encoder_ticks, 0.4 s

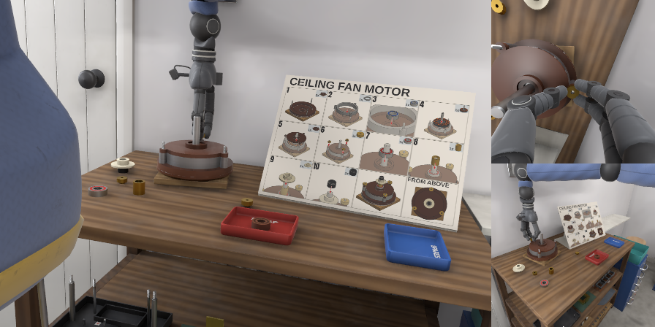R joints 94 9 -100 62 -84 8 129, 936 16 103, 0 0 -100, 97 24 0, 11, tips 0 -22 176, 15 12 178, -15 12 179. Torso joints 684. Base. Camera -189 -428 350, 93 26 -26, 29 -96 7
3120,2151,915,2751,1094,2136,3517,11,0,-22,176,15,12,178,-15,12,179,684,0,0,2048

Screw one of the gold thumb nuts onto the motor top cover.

3139,2150,872,2762,1122,2170,3588,19,0,-27,176,15,16,177,-15,16,178,685,0,0,2048
